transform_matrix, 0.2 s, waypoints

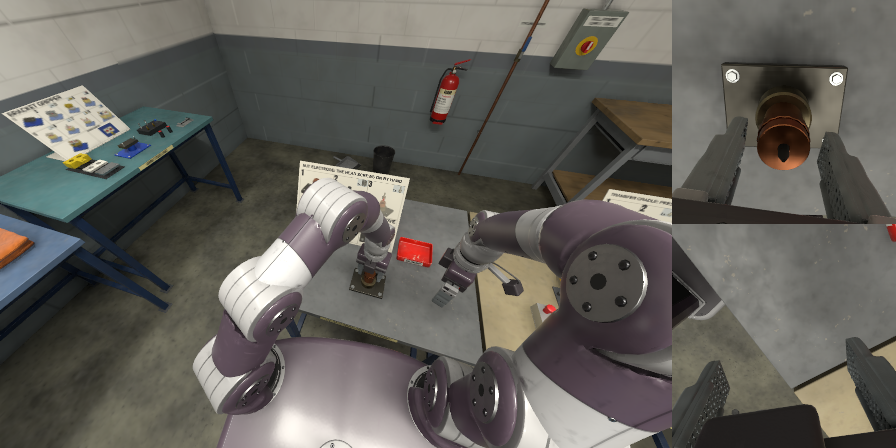R 306 -237 234, 1 0 -100, 86 -51 1, 94. L 398 -56 82, 0 0 -100, -31 -95 0, 56. Base. Camera 19 9 770, 64 9 -76, 13 -99 0
right matrix: 0.510 0.860 0.007 0.306 0.860 -0.510 -0.003 -0.237 0.001 0.007 -1.000 0.234; gripper: 0.094
left matrix: 0.952 -0.308 -0.002 0.398 -0.308 -0.952 -0.002 -0.056 -0.002 0.002 -1.000 0.082; gripper: 0.056
base: 0.000 0.000 0.000

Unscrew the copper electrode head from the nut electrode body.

right matrix: 0.510 0.860 0.006 0.306 0.860 -0.510 -0.003 -0.237 0.001 0.007 -1.000 0.234
left matrix: 0.951 -0.308 0.001 0.398 -0.308 -0.951 -0.003 -0.056 0.001 0.003 -1.000 0.078
